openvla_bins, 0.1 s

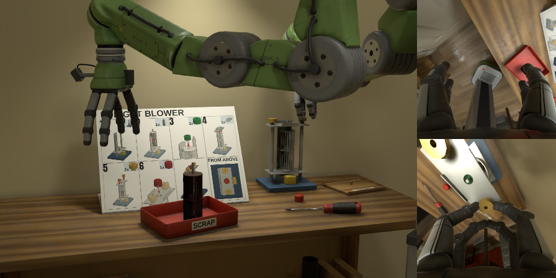R 315 -72 1639, 14 98 13, 33 -17 93, 19, tips 18 -18 146, 18 17 146, -18 6 141, -18 -4 142. L -201 -12 1089, 0 98 18, 30 -17 94, 126, tips 18 74 147, 18 -74 147, -18 -74 147, -18 74 147. Base. Camera 1298, 0 -98 -18

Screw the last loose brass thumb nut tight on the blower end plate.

128 128 128 128 128 128 14 128 122 130 128 138 131 128 134 130 128 122 130 128 128 128 128 128 128 255 128 128 128 128 128 128 128 128 128 128 128 128 128 128 128
